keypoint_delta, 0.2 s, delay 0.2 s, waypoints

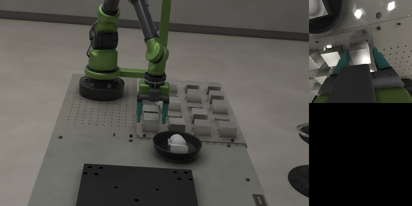R 48 694 1518, 0 100 0, -100 0 -3, 70. Camera 733, 3 39 92, 100 -8 0

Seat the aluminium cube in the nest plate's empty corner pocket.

R499444501502499497502500498
